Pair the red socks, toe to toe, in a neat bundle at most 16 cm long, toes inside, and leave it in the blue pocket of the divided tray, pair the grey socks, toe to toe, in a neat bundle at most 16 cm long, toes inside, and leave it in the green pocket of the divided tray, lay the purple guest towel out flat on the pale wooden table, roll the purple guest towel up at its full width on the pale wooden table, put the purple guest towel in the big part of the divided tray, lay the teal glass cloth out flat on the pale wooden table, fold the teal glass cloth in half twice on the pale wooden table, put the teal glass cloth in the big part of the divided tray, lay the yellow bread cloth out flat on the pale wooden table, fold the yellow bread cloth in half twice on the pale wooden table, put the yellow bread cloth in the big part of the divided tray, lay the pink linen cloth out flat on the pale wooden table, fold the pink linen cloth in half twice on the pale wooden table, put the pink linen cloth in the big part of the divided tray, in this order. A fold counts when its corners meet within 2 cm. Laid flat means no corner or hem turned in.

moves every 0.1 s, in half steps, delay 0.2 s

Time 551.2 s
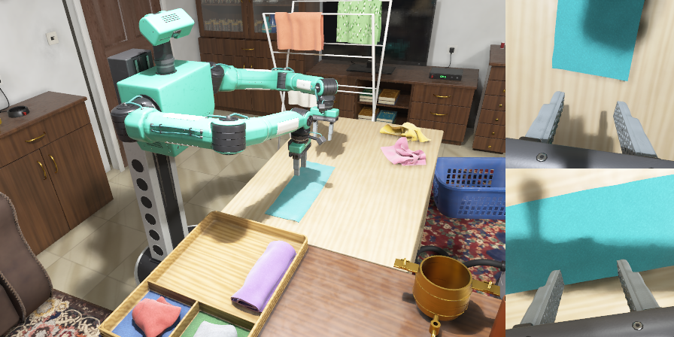C530 R531699579499600500452499412059e468623514 L559688628492598485413500548054e526650720

R505542495
R501536496
R500532498500500500500
R498526500
R498520500
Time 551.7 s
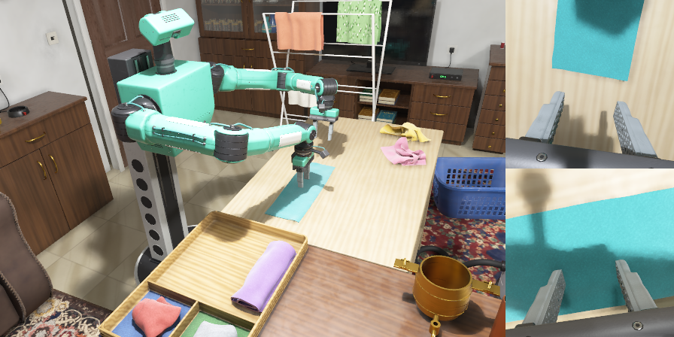C530 R533711578500600500452500412056e469630515 L559688628492598485413500548054e526650720

R498514498
R498508498
hold
hold
hold
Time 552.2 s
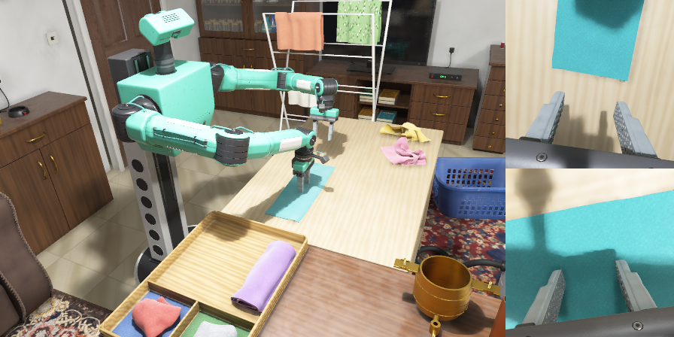C530 R533715578500600500452500412056e469632516 L559688628492598485413500548054e526650720

hold
R498502500
R498504500
R496506499
R498506498
R498506498
R498506500
hold
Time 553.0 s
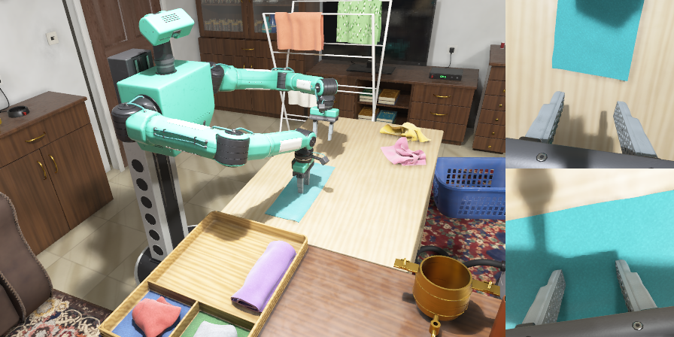C530 R533716578500600500452500412056e469633516 L559688628492598485413500548054e526650720

R498506500
hold
R496506501500500500493
hold
hold
R498504500500500500504
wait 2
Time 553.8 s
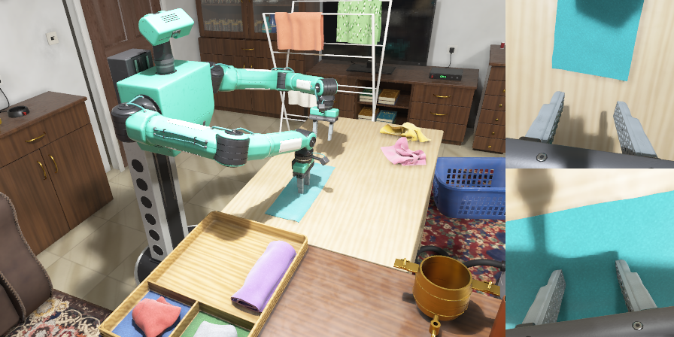C530 R533716578500600500452500412056e469633516 L559688628492598485413500548054e526650720

R496504499
R496506499
R496506499500500500495
R496504499
hold
hold
